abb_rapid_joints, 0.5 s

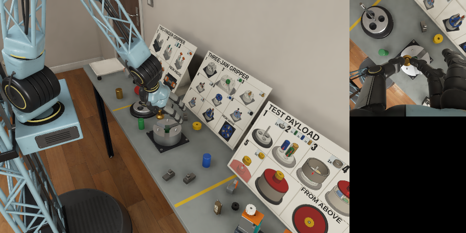R joints 53 15 27 141 45 26 -25, 494 -100 148, 30 32 -90, 73 -69 0, 10, tips 0 -19 175, 30 94 176, 0 14 177, -30 95 176. Torso joints 537. Camera 157 -909 784, 36 71 -61, 90 -45 0
MoveAbsJ [53.3,14.9,27.4,140.6,45.1,25.6,-24.9], vmax, fine, tool0;
g_MoveTo 9.9;
Set_thumb [0.0,-19.2,175.2];
Set_index [30.3,94.1,176.0];
Set_middle [0.0,14.0,177.4];
Set_ring [-30.3,95.5,175.9];
Set_torso [536.7];

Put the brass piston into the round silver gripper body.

MoveAbsJ [53.1,21.3,26.3,137.9,44.9,21.3,-26.2], vmax, fine, tool0;
g_MoveTo 0.0;
Set_thumb [0.0,-6.8,170.6];
Set_middle [0.0,-4.1,169.4];
Set_ring [-30.3,95.6,175.8];
